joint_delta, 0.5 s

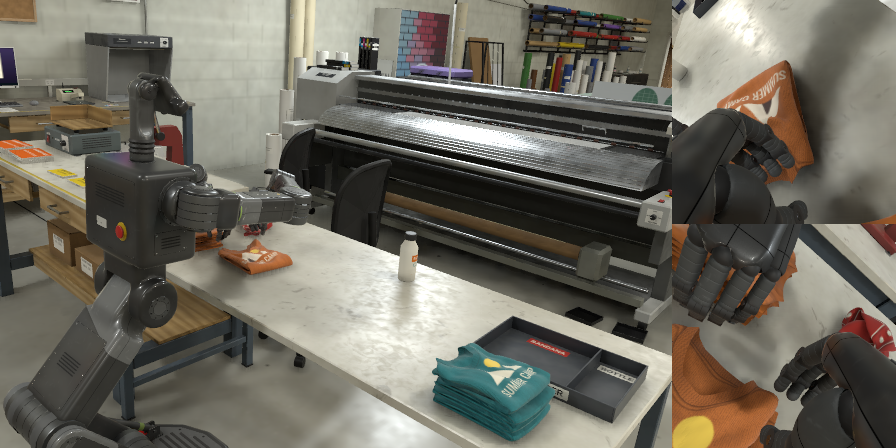R joints 84 3 -85 60 100 -59 -36, 526 123 89, 0 -1 -100, 6 100 -1, 32, tips 15 23 124, 21 70 125, 4 70 125, -13 70 122, -27 72 109. L joints 64 63 -68 108 104 -64 -49, 403 212 69, 0 -1 -100, -8 100 -1, 31, tips 15 -24 124, 21 -70 126, 4 -70 125, -12 -70 121, -28 -73 109. Torso joints 283. Base. Camera -809 -1375 778, 72 62 -31, 66 -75 6

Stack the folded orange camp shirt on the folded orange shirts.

R502508498508504501500501t500499500i500500500m500501500r500501500l500501500 L511504507507507488509501t500501500i500500500m500499500r500499500l500500500 T499
